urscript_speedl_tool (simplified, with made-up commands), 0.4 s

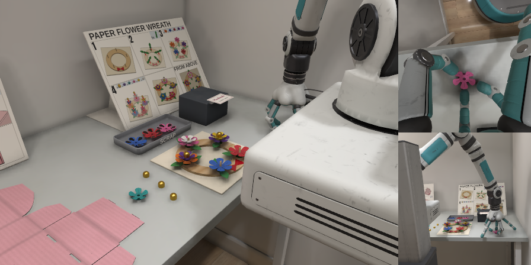R 271 435 907, 0 100 0, -99 0 15, 44, tips 0 -30 132, 113 -37 129, 17 24 132, -18 24 133, -113 -37 129. Base. Camera 442, 1 45 89, 100 -3 0

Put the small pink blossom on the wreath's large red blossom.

speedl(in_tool([-0.001, -0.001, 0.000, 0.00, 0.00, 0.00]), a=5)
rq_move(206)
set_thumb([0.000, 0.012, 0.000])
set_index([0.000, 0.000, 0.000])
set_middle([-0.008, -0.011, 0.000])
set_ring([0.008, -0.010, -0.001])
set_little([0.000, 0.000, 0.000])
set_base([0.000, 0.000, 0.000])
